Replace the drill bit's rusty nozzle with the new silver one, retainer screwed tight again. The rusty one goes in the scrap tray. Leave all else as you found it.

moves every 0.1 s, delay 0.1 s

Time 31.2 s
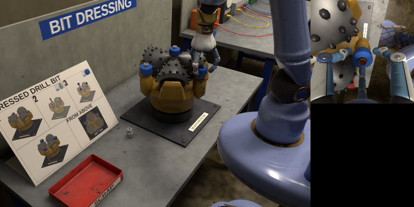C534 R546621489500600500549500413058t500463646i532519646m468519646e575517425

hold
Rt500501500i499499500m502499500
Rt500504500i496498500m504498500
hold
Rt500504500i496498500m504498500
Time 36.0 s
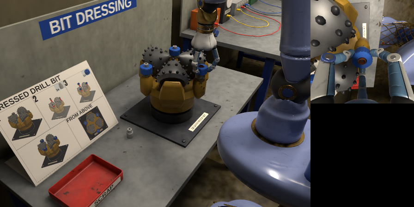C534 R547620490501600500540500408041t500471645i525514645m475514646e587515432

R500500500500492500500e504500503
R501500500500492500500e509500507
R501499500500493500500e512500509
R500499500500493500500e513500510
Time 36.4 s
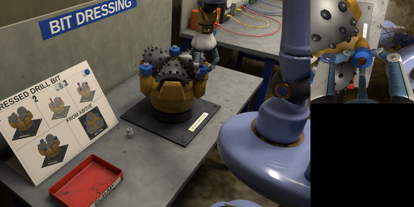C534 R547620489501600500551500414041t500471645i525514645m475514646e589515434

R500499500500492500500e514501512
R500499500500492500500e515501512
R500499500500492500500e514502511
R500499500500493500500e514502511
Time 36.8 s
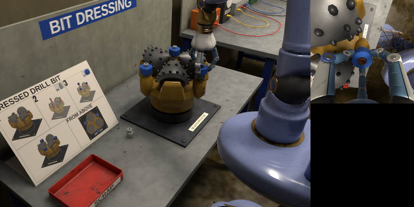C534 R547620489501600500560500420041t500471645i525514645m475514646e594515438

R500499500500493501500e513502511
R500499500499492501500e512502510
R500497500500493500500e510502507
R500494500
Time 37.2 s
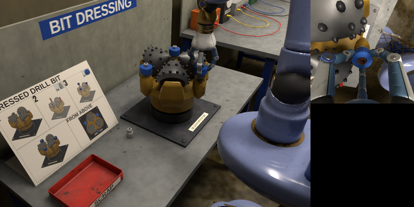C534 R546620489501600500569500427041t500471645i525514645m475514646e600516443

R501493500
hold
R500498500i470483482m531483482
hold
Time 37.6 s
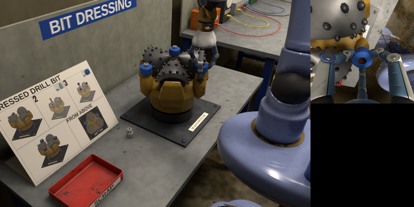C534 R547618490501600501570500428041t500471645i525514645m475514646e601516442

hold
hold
R500485500e508500499
R499472499t500521491i473485485m528485485e512499495
R499469496t500519492i476486487m525486487e509498491
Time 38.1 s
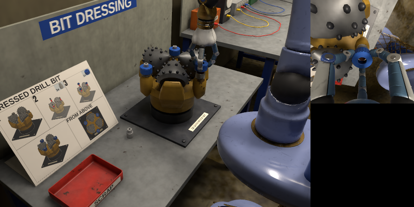C534 R546614489501600501570500428041t500471645i524514645m475514646e602516442

R496476490t500517494i478487489m523487489e506498489
R490484475499498500500t500516494i479488490m522488490e510499494
R485492460499495500500t500515495i480489491m521489491e518503505
R482502452499491500500i481489492e520506517
